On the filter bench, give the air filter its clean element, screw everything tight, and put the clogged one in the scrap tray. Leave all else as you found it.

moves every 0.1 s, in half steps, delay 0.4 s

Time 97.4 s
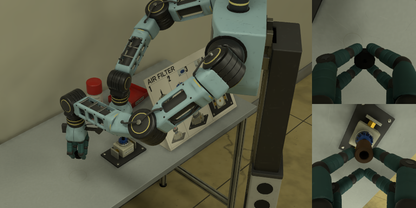C536 R467803627501600498597498474021t519481630i519519630m481507627r481494627e505713685 L436803589501600499490499401005t519511631i519490631m481490630r481511631e497736543

R507498652e541474602 Li502509496m502507497r502491496
R506506658 Li502509496m502507497r502491496
R507512659 Li502509496m502507497r502491496
R504514659502502499500 Li502509496m502507497r502491496
R504516659 Li502509497m502507497r502491497
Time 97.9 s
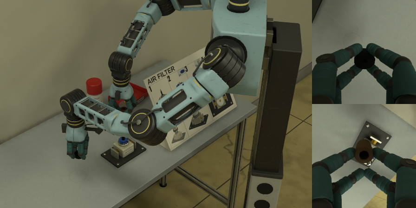C536 R468796647501600498597498474021t519481630i519519630m481507627r481494627e509706703 L436803589501600499490499401005t519511631i519490631m481490630r481511631e497735543

R505516660i500485495r500503499 Li502509497m502507497r502491497
R506516662e560494557 Li502509497m502507497r502491497
R507520659e552496545 Li502509496m502507497r502491496
R506526658e546502535 Li502509496m502507497r502491496
R506542643t500509498m500498499r500502499e535516521 Li502509496m502507497r502491496
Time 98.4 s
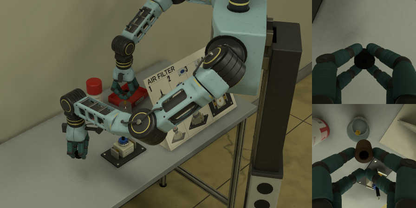C536 R468799680502600498596498473021t519481630i519519630m481507627r481494627e522705721 L436803589501600499490499401005t519511631i519490631m481490630r481511631e497736543

R507562626t500508498i500485495e517532504 Li502509496m502507497r502491496
R505574597501502502500i500486495m500499499r500501499e500540488 Li502509496m502507497r502491496
R504576562i500487496m500499500 Li502509496m502507497r502491497
R502560532t500507498i500488496m500501500r500499500 Li502509496m502507497r502491497
R503536512 Li502509496m502507497r502491497
